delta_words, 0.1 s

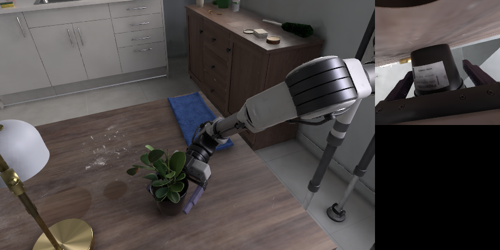R -67 522 397, -55 26 -79, 82 -1 -57, 106. Camera 1321, -2 60 80, 100 3 0

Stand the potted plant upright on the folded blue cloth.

R right 0 tipaway 0 close 2
